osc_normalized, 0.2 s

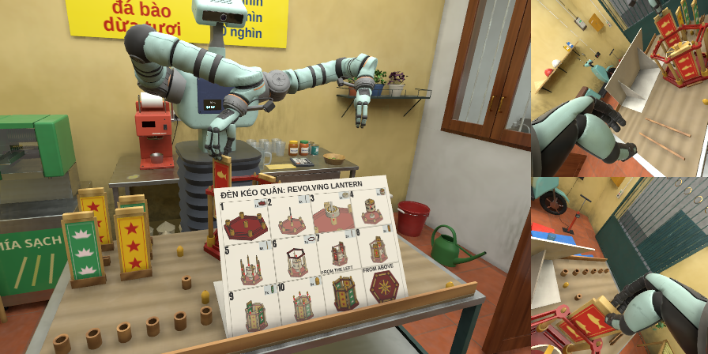R 507 -125 303, 1 -4 -100, 41 -91 4, 7, tips 14 28 104, 18 47 106, 4 48 105. L 410 367 350, 0 0 -100, -87 50 0, 29, tips 12 -19 104, 17 -60 106, 3 -60 105. Base. Camera 1237 -321 510, -87 38 -33, 39 92 3

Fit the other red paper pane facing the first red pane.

[-0.002, -0.001, -0.030, 0.000, 0.000, 0.000, 1.00, 0.000, 0.000, 0.000, 0.000, 0.000, 0.000, 0.000, 0.000, 0.000, 0.000, 0.000, 0.000, 0.000, 0.000, 0.000, 0.28, 0.000, 0.000, 0.000, 0.000, 0.000, 0.000, 0.000, 0.000, 0.000, 0.000, 0.000, 0.000]
